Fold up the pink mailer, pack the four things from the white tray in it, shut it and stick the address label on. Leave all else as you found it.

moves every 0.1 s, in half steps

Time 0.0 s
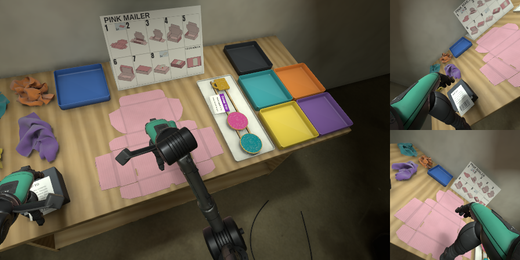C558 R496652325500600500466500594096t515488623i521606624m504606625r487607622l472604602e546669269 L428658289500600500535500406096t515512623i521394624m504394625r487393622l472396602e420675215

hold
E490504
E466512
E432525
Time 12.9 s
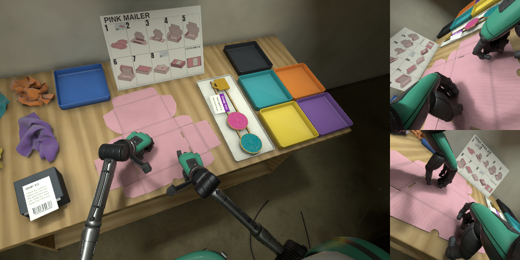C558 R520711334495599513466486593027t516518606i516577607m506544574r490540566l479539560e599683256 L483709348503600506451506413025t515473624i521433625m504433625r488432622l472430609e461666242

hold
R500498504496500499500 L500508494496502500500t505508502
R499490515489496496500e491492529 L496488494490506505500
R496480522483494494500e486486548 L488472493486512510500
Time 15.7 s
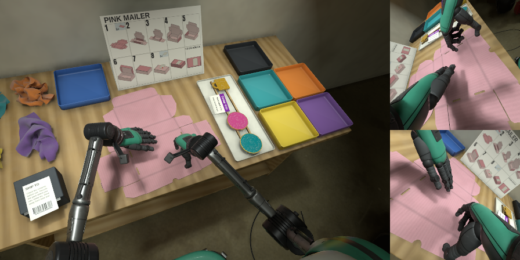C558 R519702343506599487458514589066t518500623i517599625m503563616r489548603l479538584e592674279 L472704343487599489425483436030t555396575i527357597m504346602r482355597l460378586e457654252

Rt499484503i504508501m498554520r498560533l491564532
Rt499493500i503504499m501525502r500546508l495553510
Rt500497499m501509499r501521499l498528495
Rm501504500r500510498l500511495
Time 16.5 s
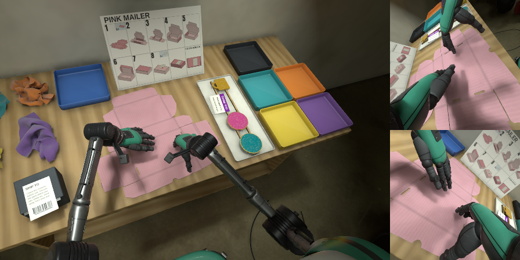C558 R519702343506599487458514589096t515488623i521606624m504606625r488607622l472604603e592674279 L472704343487599489425483436024t555396574i525365606m504351606r483363606l460378586e457654252

Lm500502502
hold
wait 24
R503504503502500501500 L490510492505504493500
R505506508504498501500 L482520485509510486500
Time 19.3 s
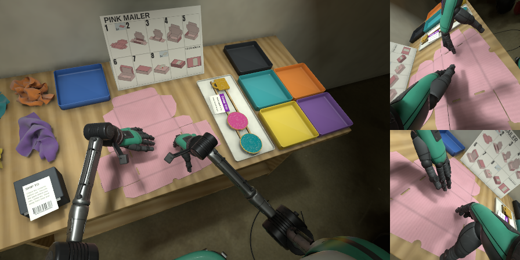C558 R519702343506599487458514589096t515488623i521606624m504606625r488607622l472604603e592674278 L472704343488599490424485437023t555396574i525365606m504352607r484364606l460378586e457655252

R507508511 L475528480513512483500
R506508513504496501500 L477528481513512483500
R508510514504496501500 L475530480513512483500
R508510512 L476528483512512485500
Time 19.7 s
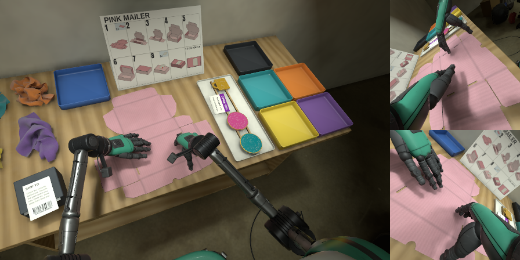C558 R520704345505599490455511589096t515488623i521606624m504606625r488607622l472604603e594674278 L467710339500600500418500443023t555396574i525365606m504352607r484364606l460378586e454659246

R505510508502498501500 L485522488508508490500
R501510503 L494516493
R500512500 L501514498
R500512500 L502512501
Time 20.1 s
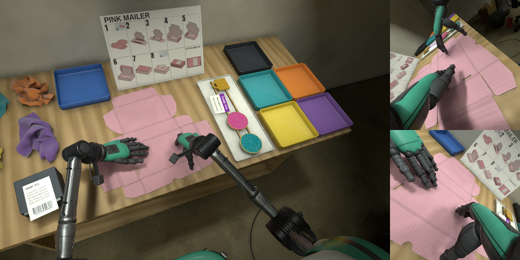C558 R521706347505599491454511588096t515488623i521606624m504606625r488607622l472604603e595675278 L465714338504600503416505446023t555396574i525365606m504352607r484364606l460378586e454660245

R500512500 L502512501
R500512500 L501510498
R502508494 L500508494
R503506486498502499500 L500504489500502500500i500497497
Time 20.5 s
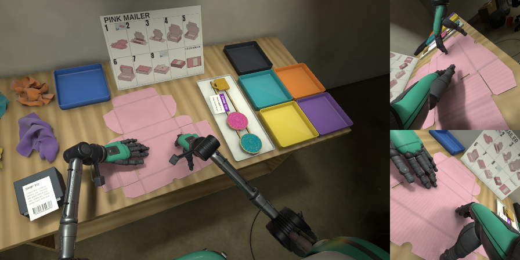C558 R521708346504600492454510588096t515488623i521606624m504607625r488607622l472604603e595675277 L466716337504600503416506446024t555396574i525364606m504351607r483363606l460378586e454660244

R504506478 L502504484i501495495m501501501r501500499
R504506467498502499500 L503502475497504501500i502495495m502502501r502499498
R505504457498504499500m500496501 L504502465497504501500i501499499m503503502r502499498
R507504452 L506500462499504502500i500503503m503504503r502501500
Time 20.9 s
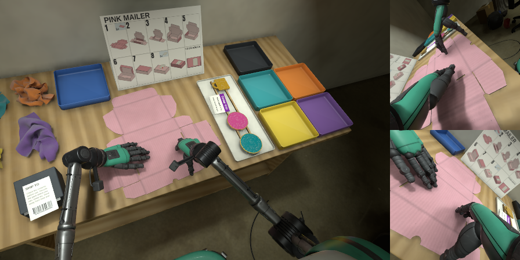C558 R521708341504600492456509589096t515488623i521606624m504610624r488607622l472604603e597677274 L466716333505600503415506448026t555396574i526360601m504351606r485362604l460378586e453663240

R509504448496504499500m501495501 L507500458499504502500i499504504m503504504r500501501e480512461
R509504446496504499500m501495501 L508500456497506501500i499504503m502505505r499501502
R510504444496506499500 L506502455498506499500m501504505
R508506443 L506502455498506499500i500501501m500504505
